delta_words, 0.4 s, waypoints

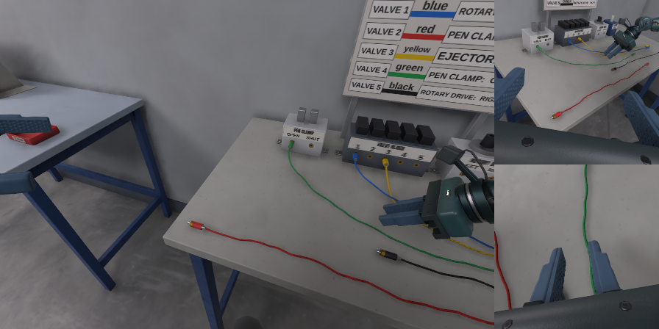R 289 364 300, -55 73 41, 63 3 78, 27. L -255 150 220, 87 23 44, 44 6 -90, 110. Base. Head 0 38. Camera 1281, 0 62 79, 100 0 0

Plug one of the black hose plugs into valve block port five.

R right 51 down 6 near 74 tipaway 5 ccw 19 tipleft 6 L right 0 B500500500
